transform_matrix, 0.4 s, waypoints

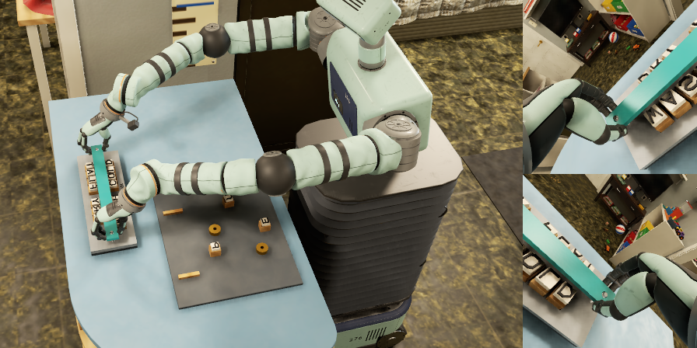R 744 -152 56, 0 0 -100, 100 0 0, 23, tips 12 20 104, 18 56 105, 3 56 105. L 741 139 56, 0 0 -100, -100 0 0, 23, tips 14 -22 105, 19 -57 105, 4 -58 105. Base. Camera 764 1157 1308, -25 -65 -72, -96 28 8
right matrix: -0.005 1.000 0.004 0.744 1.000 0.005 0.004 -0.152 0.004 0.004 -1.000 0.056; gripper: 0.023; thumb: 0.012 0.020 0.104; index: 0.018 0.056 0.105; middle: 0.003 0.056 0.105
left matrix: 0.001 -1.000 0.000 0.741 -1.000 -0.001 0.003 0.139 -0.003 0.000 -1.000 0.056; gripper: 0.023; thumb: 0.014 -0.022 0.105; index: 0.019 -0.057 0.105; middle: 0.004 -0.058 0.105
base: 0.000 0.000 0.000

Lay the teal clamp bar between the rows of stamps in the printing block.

right matrix: -0.005 1.000 0.004 0.744 1.000 0.005 0.004 -0.151 0.004 0.004 -1.000 0.048; gripper: 0.008; thumb: 0.016 0.046 0.095; index: 0.017 0.038 0.099; middle: 0.004 0.047 0.102
left matrix: 0.003 -1.000 0.002 0.740 -1.000 -0.003 0.003 0.138 -0.003 -0.002 -1.000 0.048; gripper: 0.008; thumb: 0.017 -0.048 0.095; index: 0.018 -0.041 0.100; middle: 0.004 -0.049 0.102
